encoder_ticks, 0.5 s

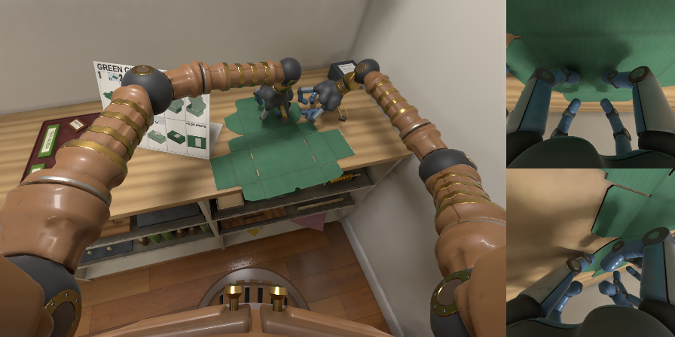R joints 41 60 -70 66 87 -74 -62, 850 -212 15, 14 59 -79, 19 77 61, 15, tips 0 0 179, 34 0 132, 0 34 132, -34 0 132. L joints 7 80 -98 71 56 -77 43, 852 -58 33, 42 14 -89, -81 49 -31, 66, tips 0 41 178, 42 -1 178, 0 -44 179, -44 0 179. Torso joints 324. Base. Head 1 57. Camera 104 -2 705, 54 1 -84, 2 -100 0
2518,2731,1249,2795,3042,1204,1340,15,0,0,179,34,0,132,0,34,132,-34,0,132,2127,2963,929,2853,2689,1168,2535,66,0,41,178,42,-1,178,0,-44,179,-44,0,179,324,0,0,2048,2061,2699

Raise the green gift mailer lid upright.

2518,2735,1253,2808,3042,1199,1353,5,0,-1,179,34,0,132,0,34,132,-34,0,132,2129,2956,923,2857,2678,1178,2548,79,0,55,182,51,5,181,0,-44,179,-43,0,179,323,0,0,2048,2061,2699
